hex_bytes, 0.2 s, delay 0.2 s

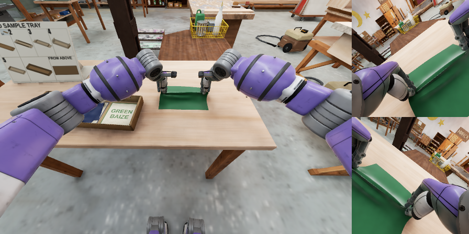R 142 389 482, -2 100 1, -9 -1 100, 0, tips 14 35 125, 22 49 125, 3 49 126, -13 47 121. L -60 390 480, 2 100 1, -9 1 -100, 0, tips 15 -42 123, 22 -50 125, 2 -47 125, -13 -47 122. Base. Camera 1275, 0 79 62, 100 0 0

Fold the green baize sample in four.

8047F677D7F17FF800FFF80080080080080080080080080080080080080480376C81C7FF7FFFFF800800800800800800800800800800800800800800800
